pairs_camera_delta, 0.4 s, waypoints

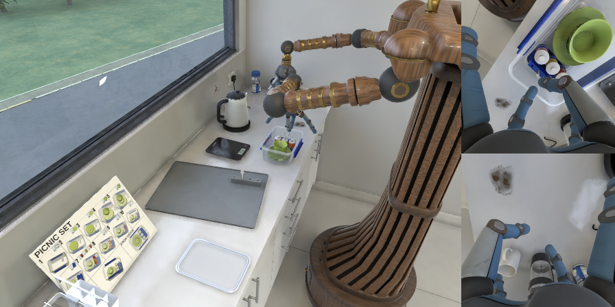R 350 -408 2194, 2 83 56, -55 -46 70, 53, tips 0 -37 179, 146 0 158, 0 36 179, -146 0 157. L 336 -145 1898, 4 79 61, -44 57 -70, 9, tips 0 14 179, 138 0 164, 0 -15 179, -135 0 166. Base. Camera 1102, -2 -82 -57

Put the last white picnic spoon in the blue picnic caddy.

R: position x=+0 y=+0 z=+0 rotation rx=+0.1 ry=-0.2 rz=-0.1 grip=+1 thumb thumb_x=+0 thumb_y=+0 thumb_z=+0 index index_x=+1 index_y=+0 index_z=+0 middle middle_x=+0 middle_y=+0 middle_z=+0 ring ring_x=+0 ring_y=+0 ring_z=+0 | L: position x=-41 y=+2 z=-55 rotation rx=-0.7 ry=-0.1 rz=+0.3 grip=-1 thumb thumb_x=+0 thumb_y=+1 thumb_z=+0 index index_x=+8 index_y=+0 index_z=-7 middle middle_x=+0 middle_y=+0 middle_z=+0 ring ring_x=-11 ring_y=+0 ring_z=-8 | base forward=+0 left=+0 turn_left=+0.0
